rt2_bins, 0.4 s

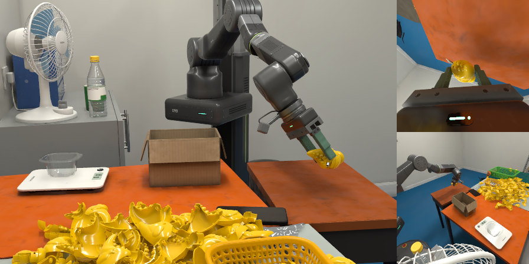R 560 652 98, -15 58 -80, -63 -68 -37, 55. Camera 1663 986 425, -82 -52 -23, -53 85 -2

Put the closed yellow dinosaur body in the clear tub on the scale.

0 147 82 159 120 121 118 134
